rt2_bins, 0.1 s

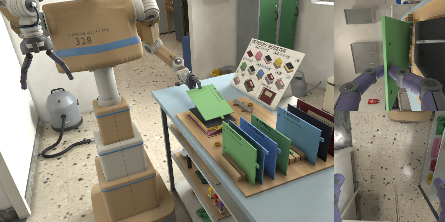R 470 -216 394, 0 0 -100, 0 100 0, 126, tips 0 -74 146, 0 74 147. L 262 428 136, 100 -4 0, 0 0 -100, 0, tips 0 5 144, 0 -8 147. Base. Camera 1416 -103 679, -85 26 -46, 34 94 -10

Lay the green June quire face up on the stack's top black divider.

0 128 128 128 128 128 128 0 128 128 128 128 128 128 128 128 128 128 128 128 255 128 128 128 128 128 128 128 128 128
